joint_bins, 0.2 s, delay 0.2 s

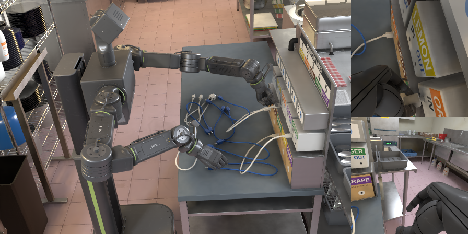R joints 85 93 -95 132 42 -50 109, 468 -335 212, 37 44 -82, 77 -64 0, 18, tips 12 18 105, 13 60 105, 6 37 62, -8 34 55, -18 33 50. L joints 78 8 -68 47 55 -71 154, 739 41 195, 60 -60 -53, 3 -65 76, 2, tips 6 -29 103, 13 -52 105, 6 -37 53, -9 -36 47, -18 -36 43. Torso joints 723. Base. Camera 411 -1484 1178, -6 83 -55, 100 2 -9

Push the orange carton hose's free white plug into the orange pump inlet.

128 128 128 128 128 128 128 55 128 128 128 128 128 128 128 128 128 128 128 128 128 128 128 128 129 128 130 128 127 129 0 128 128 128 128 128 128 128 128 128 128 128 128 128 128 128 128 128 128 128
